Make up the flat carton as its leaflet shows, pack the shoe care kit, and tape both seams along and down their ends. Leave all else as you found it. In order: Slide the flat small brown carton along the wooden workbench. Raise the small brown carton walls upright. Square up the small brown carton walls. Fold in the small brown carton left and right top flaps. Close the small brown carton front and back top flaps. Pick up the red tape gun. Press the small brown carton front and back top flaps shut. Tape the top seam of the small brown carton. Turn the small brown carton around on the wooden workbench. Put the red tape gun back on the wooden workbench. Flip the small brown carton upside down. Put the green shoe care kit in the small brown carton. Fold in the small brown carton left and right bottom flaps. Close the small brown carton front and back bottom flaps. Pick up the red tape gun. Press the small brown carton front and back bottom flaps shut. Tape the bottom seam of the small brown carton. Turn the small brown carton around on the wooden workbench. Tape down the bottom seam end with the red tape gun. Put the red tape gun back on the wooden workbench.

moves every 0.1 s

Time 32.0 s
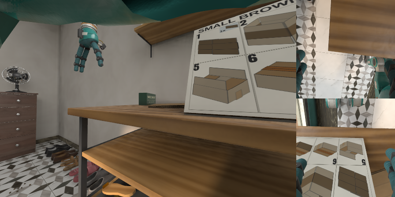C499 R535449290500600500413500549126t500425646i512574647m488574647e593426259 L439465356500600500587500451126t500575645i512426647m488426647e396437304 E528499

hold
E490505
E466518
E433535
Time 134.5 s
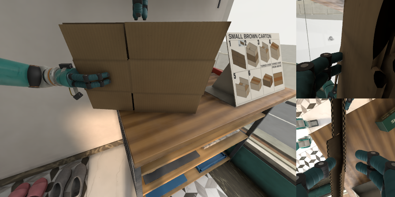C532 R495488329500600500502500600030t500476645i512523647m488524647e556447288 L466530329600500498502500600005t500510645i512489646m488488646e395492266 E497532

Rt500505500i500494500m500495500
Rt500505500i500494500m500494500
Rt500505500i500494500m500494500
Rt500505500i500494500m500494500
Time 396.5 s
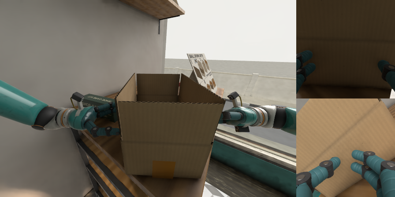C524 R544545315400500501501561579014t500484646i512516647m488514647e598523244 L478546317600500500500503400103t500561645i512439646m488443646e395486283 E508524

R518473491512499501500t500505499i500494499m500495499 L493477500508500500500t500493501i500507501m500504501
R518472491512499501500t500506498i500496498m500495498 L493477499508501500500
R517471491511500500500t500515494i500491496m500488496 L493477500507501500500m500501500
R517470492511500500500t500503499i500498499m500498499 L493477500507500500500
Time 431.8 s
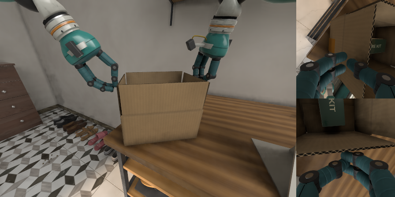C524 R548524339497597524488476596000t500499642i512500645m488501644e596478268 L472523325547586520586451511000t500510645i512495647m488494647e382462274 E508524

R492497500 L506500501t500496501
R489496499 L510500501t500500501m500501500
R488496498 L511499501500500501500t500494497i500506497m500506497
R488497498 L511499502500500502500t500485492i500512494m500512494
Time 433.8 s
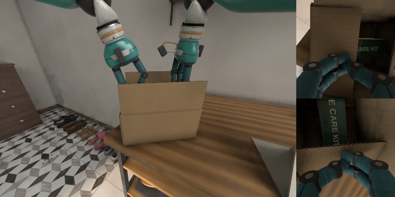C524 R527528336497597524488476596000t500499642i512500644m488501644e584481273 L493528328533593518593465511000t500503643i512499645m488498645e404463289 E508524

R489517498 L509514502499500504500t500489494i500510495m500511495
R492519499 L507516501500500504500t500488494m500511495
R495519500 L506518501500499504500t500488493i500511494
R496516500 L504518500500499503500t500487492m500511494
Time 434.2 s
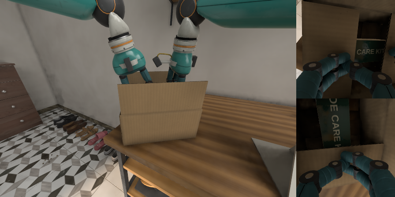C524 R524535336497597524488476596000t500499642i512500644m488501644e582485274 L495534329527595518595471512000t500502643i512499645m488499645e410465292 E508524

R497513500 L503516500500500503500t500486492i500512494m500512494
L501511500t500486492
R500505499 Lt500485491i500513493m500512494
Lm500513494
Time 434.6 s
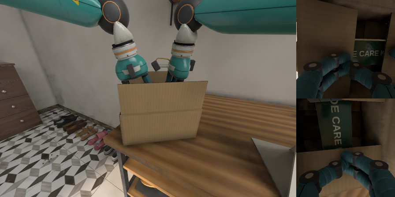C524 R523538336497597524488476596000t500499642i512500644m488501644e581486273 L496538328525595518595473512000t500502643i512500645m488500645e412467293 E508524

R501502500 Lt500484490i500514492m500514493
R501500500 L499500500t500485491i500513493m500513493
R503492500 L498491500500500498500t500503503i500494503m500493503
R505482501 L497481500500500495500t500542510i500463508m500463508
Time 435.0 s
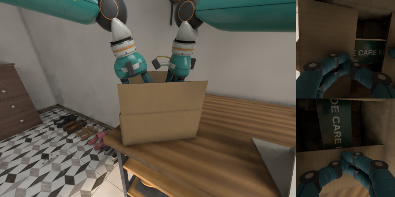C524 R523535336497597524488476596000t500499642i512500644m488501644e582486273 L495535328527595518595470512000t500504645i512497647m488498646e411466292 E508524

R511474502 L492475499501500494500t500570503i500434502m500433503
R513472501 L488475498501500495500t500561499i500440499m500435499
R509470497502500500500 L492475501499502500500t500540491i500458493m500447490
R503469492504500500500 L499474505498504506500t500518493i500477493m500468488
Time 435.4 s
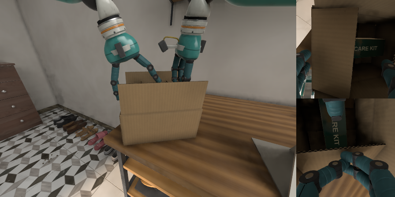C524 R527523335497596526488474596000t500499642i512500644m488501644e586480273 L492524329530594517594468510126t500573646i512431648m488426646e405462290 E508524

R498469486507500501500 L505475507497503510500m500489495
R496472480510500502500 L509479509496501510500m500499500
R494476471512500502500e520492491 L513484513496499509500m500504502
R493482464513500502500 L515488516496499509500
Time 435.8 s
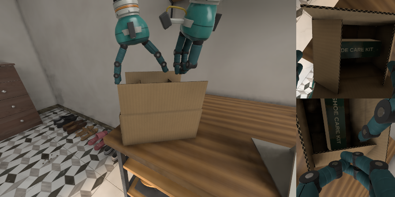C524 R525511325495591541488458590000t500499642i512500644m488501644e592476270 L496515333517598511598482511126t500579643i512423645m488421644e417456293 E508524

R492489460514500502500 L516493517497499509500
R492497459513500502500 L517497517497499509500
R492504462512500501500 L517498517497499508500
R491511467511500501500 L517499515497500507500
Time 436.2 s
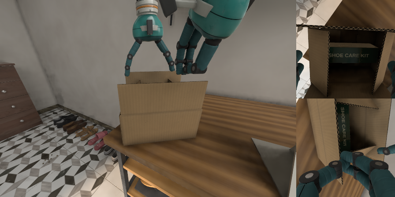C524 R522510309493581559490441580000t500499642i512500644m488501644e598478267 L503514340505600506599495512126t500579643i512422645m488422644e435455296 E508524

R491518477508500501500 L515502512499500506500
R492522489505500501500 L512505510500500504500
R495523499 L507506507500500502500
R496522504 L504507504
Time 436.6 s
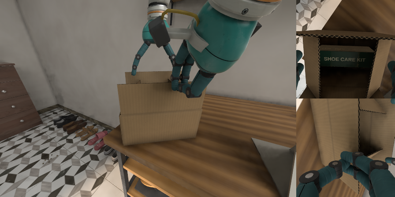C524 R519518304492576564491436576000t500499642i512500644m488501644e597485266 L507515343499600505599500512126t500579643i512422645m488422644e448457296 E508524

R498514504 L501505502
hold
hold
hold
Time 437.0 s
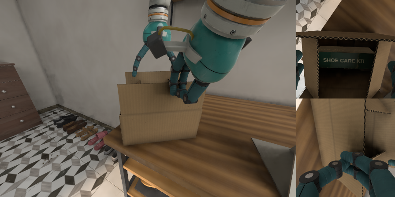C524 R518521305492577564490436576000t500499642i512500644m488501644e597487266 L508516344499600505599500512126t500579643i512422645m488422644e449457296 E508524

L501512499501500500500
L502522498502500500500
L501525499
L500521500
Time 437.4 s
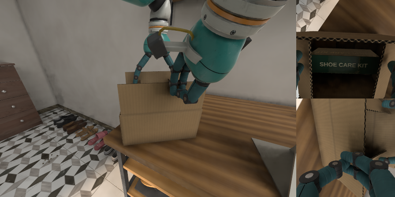C524 R518521305492577564490436576000t500499642i512500644m488501644e597487266 L508525344499600507599500512126t500579643i512422645m488422644e448461296 E508524

L501519500
L500519499
L500519500
L500517500t500499501m500502501
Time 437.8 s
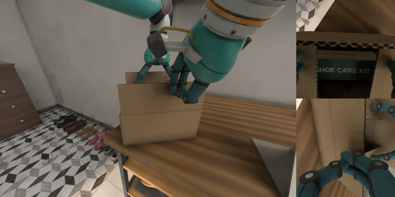C524 R518521305492577564490436576000t500499642i512500644m488501644e597487266 L508532344499600507599500512126t500580643i512422645m488421644e448465296 E508524

R499501503 L499516499
R498500506 L499514499t500498501
R498500506 L499512500
R499500506e500496501 L499511499t500498500m500502501
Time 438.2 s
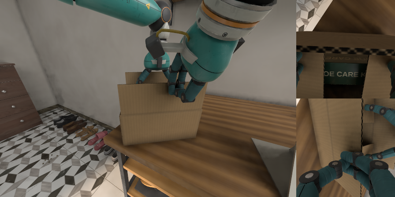C524 R518522307492577564490436576000t500499642i512500644m488501644e596487266 L508536343499600507599500512126t500579643i512422644m488422644e448467297 E508524

R498500509 L499509499
R498499513
R497498514 Lm500503502
R497498514499500500500
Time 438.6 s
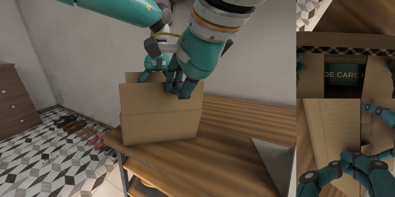C524 R517522312492577563490436576000t500499642i512499644m488500644e595486267 L508536344499600507599501512126t500579643i512422644m488421644e449467296 E508524

R497499514498499500500
R498501515497500500500 Lt500498501
R498503516497500499500
R497504517497500499500 Lm500503501
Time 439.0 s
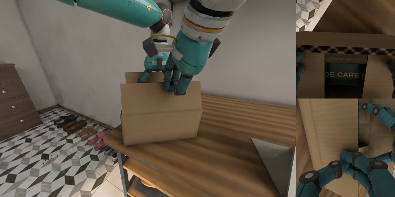C524 R517522317493580560490440579000t500499642i512499644m488499644e594486268 L508536344498600507599501512126t500579643i512422644m488422645e449467297 E508524

R498503512498500500500 Lt500498502
R498501506 L499505500m500503501
hold
R499500503 Lm500502501
R499501504
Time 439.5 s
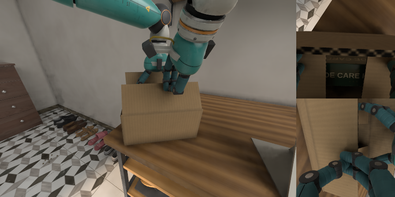C524 R516523319493581559490441580000t500499642i512499644m488500644e593486269 L508537343499600507599500512126t500579644i512422644m488423645e448468297 E508524

R499504508498500500500
R498507512496500500500
R498510515495500499500 Lm500502501
R498512515494500499500 Lt500498500
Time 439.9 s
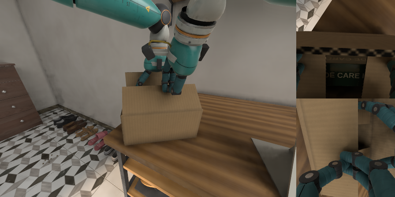C524 R516525321493583555490444582000t500499642i512499644m488500644e591486270 L508537344499600507599500512126t500579644i512422644m488423645e448468297 E508524

R499513513494500499500
R500513511495500500500
R500514509495500500500 Lm500502501
R500515508495500499500
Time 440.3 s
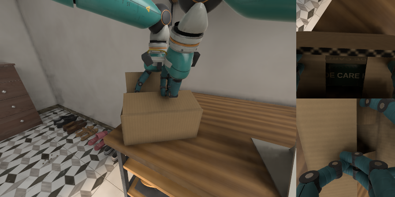C524 R516530326494588547489452587000t500499642i512499644m488500644e588487271 L508537343499600507599500512126t500579643i512422644m488422645e448468297 E508524

R500514506496500499500
R499513505497500499500
R499511504498500499500
R499509502498500500500
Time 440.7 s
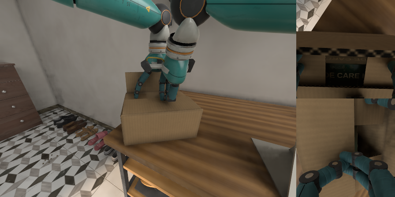C524 R515535327495590543488457589000t500499642i512499644m488500644e586488271 L508537343499600507599500512126t500579643i512422644m488422645e448468297 E508524

Lm500502501
hold
hold
R499504501 L499491500
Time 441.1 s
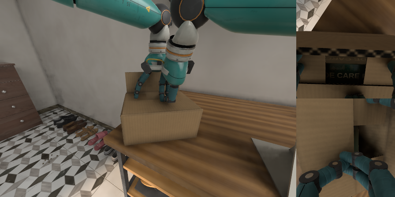C524 R515535327494591542488458590000t500499642i512499644m488500644e586489271 L508537343499600507599500512126t500579643i512422644m488422645e448468296 E508524

R499505500 L499478501t500497502
R500505499e500498500 L499467502501500497500t500499501m500501500
R500506499 L498464503501500495500t500501500m500499499
L498477502t500502499
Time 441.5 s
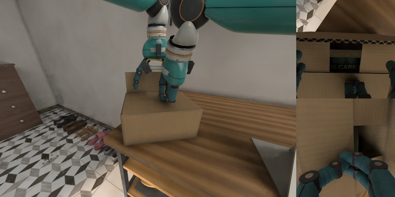C524 R515536327494590543488457590000t500499642i512499643m488500644e586488271 L508525344503600508599496512126t500577644i512422644m488424645e445461296 E508524

L500492501
Lm500499500
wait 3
L500501501
hold
hold
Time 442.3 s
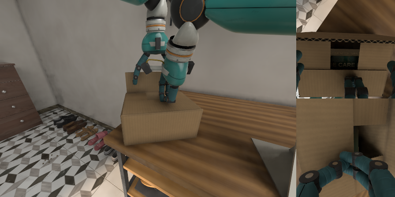C524 R515536327494590543489457590000t500499642i512499644m488500644e586488271 L508523344503600508599496512126t500579643i512422644m488422645e445461296 E508524

hold
L499484501499500495500t500490502i500508502m500509502
L498468503499501490500t500486502i500512502m500513502
L495466510501501488500t500489501i500509501m500510501
